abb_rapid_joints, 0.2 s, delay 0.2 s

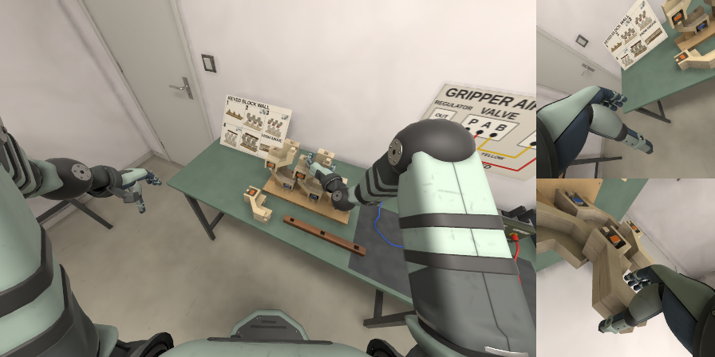R joints 122 1 -9 108 -46 62 -123, 634 -190 260, 91 -39 -16, 40 92 -1, 78, tips 13 -7 104, 17 85 106, 3 82 105, -11 83 102. L joints 159 -10 -49 131 -44 -4 -21, 419 334 329, 0 0 -100, -100 0 0, 79, tips 13 7 104, 17 -85 105, 3 -85 106, -11 -86 102. Torso joints 795. Base. Camera 133 2 726, 66 2 -75, 2 -100 0
T_ROB_R: MoveAbsJ [122.4,0.9,-8.8,107.5,-46.3,61.8,-122.9], vmax, fine, tool0;
T_ROB_R: g_MoveTo 78.2;
T_ROB_R: Set_thumb [12.6,-7.3,103.5];
T_ROB_R: Set_index [17.5,85.1,105.6];
T_ROB_R: Set_middle [3.3,81.9,105.4];
T_ROB_R: Set_ring [-11.1,82.6,102.3];
T_ROB_L: MoveAbsJ [159.3,-9.8,-49.2,131.3,-44.5,-3.9,-21.5], vmax, fine, tool0;
T_ROB_L: g_MoveTo 79.1;
T_ROB_L: Set_thumb [13.0,6.7,104.4];
T_ROB_L: Set_index [17.5,-84.8,105.4];
T_ROB_L: Set_middle [3.0,-85.2,105.7];
T_ROB_L: Set_ring [-10.9,-85.9,102.2];
Set_torso [794.9];
Set_base [0.0,0.0,0.0];

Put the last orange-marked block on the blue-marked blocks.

T_ROB_R: MoveAbsJ [122.7,0.8,-9.6,109.2,-49.3,62.6,-125.4], vmax, fine, tool0;
T_ROB_R: g_MoveTo 80.6;
T_ROB_R: Set_thumb [12.6,-8.3,103.5];
T_ROB_R: Set_index [17.4,88.5,105.0];
T_ROB_R: Set_middle [2.8,86.8,105.4];
T_ROB_R: Set_ring [-10.1,86.5,102.3];
T_ROB_L: MoveAbsJ [159.4,-9.8,-49.2,131.3,-44.5,-4.0,-21.4], vmax, fine, tool0;
T_ROB_L: g_MoveTo 79.3;
T_ROB_L: Set_thumb [12.9,7.4,104.9];
T_ROB_L: Set_middle [3.0,-85.1,105.7];
T_ROB_L: Set_ring [-11.0,-85.9,102.2];
